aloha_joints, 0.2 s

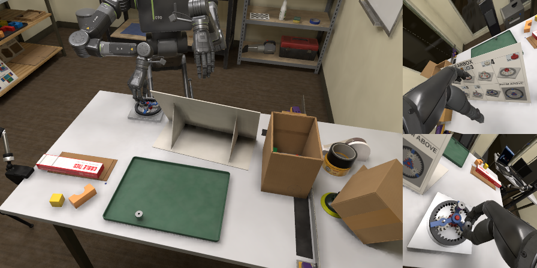R joints 65 39 -83 118 29 -100 106, 446 -164 65, 0 2 -100, 85 -53 -1, 17, tips 16 30 124, 24 62 125, 6 63 124, -10 43 56, -21 42 51. L joints 70 -1 -22 79 11 -106 23, 621 83 305, 0 0 -100, -100 0 0, 96, tips 15 12 123, 21 -106 124, 4 -106 125, -13 -107 122, -28 -104 102. Torso joints 261. Base. Camera 1615 -93 871, -72 14 -67, 17 98 2
[1.224, -0.013, -0.391, 1.381, 0.185, -1.858, 0.406, 1.00, 0.015, 0.012, 0.123, 0.021, -0.106, 0.124, 0.004, -0.106, 0.125, -0.013, -0.107, 0.122, -0.028, -0.104, 0.102, 1.130, 0.686, -1.452, 2.056, 0.515, -1.754, 1.853, 0.18, 0.016, 0.030, 0.124, 0.024, 0.062, 0.125, 0.006, 0.063, 0.124, -0.010, 0.043, 0.056, -0.021, 0.042, 0.051, 0.261, 0.000, 0.000, 0.000]

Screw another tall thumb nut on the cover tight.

[1.223, -0.013, -0.391, 1.382, 0.185, -1.858, 0.406, 1.00, 0.015, 0.012, 0.123, 0.021, -0.106, 0.124, 0.004, -0.106, 0.125, -0.013, -0.107, 0.122, -0.028, -0.104, 0.102, 1.104, 0.601, -1.403, 1.989, 0.534, -1.921, 2.011, 0.02, 0.017, 0.043, 0.120, 0.023, 0.055, 0.123, 0.006, 0.059, 0.123, -0.010, 0.043, 0.056, -0.021, 0.041, 0.051, 0.261, 0.000, 0.000, 0.000]
